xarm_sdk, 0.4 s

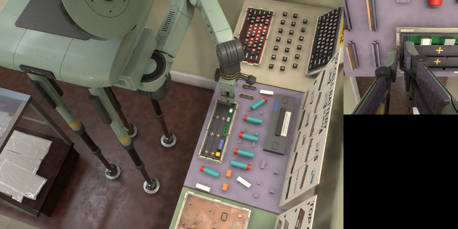R 502 36 876, 1 -1 -100, 0 -100 1, 8. Camera 655 -615 1991, -26 41 -87, 94 32 -12
arm.set_servo_cartesian([501.6, 36.4, 876.1, 179.4, -0.6, 0.2])
arm.set_gripper_position(59)

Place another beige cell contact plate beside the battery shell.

arm.set_servo_cartesian([555.9, 78.0, 873.3, 180.0, 0.0, -0.2])
arm.set_gripper_position(85)
